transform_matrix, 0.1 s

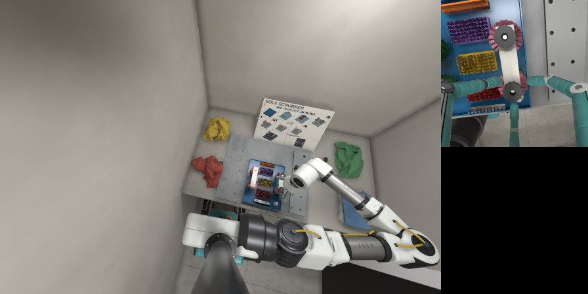R 274 -304 912, 0 0 -100, -67 -74 0, 47, tips 0 -30 199, 26 15 200, -26 15 200. Base. Camera 44 -1 1909, 40 7 -91, 16 -99 -1
matrix: 0.744 -0.669 -0.002 0.274 -0.669 -0.744 0.001 -0.304 -0.003 0.001 -1.000 0.912; gripper: 0.047; thumb: 0.000 -0.030 0.199; index: 0.026 0.015 0.200; middle: -0.026 0.015 0.200
base: 0.000 0.000 0.000

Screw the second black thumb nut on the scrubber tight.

matrix: 0.996 -0.086 -0.003 0.274 -0.086 -0.996 0.001 -0.304 -0.003 0.000 -1.000 0.913; thumb: 0.000 -0.029 0.199; index: 0.025 0.015 0.200; middle: -0.026 0.015 0.199
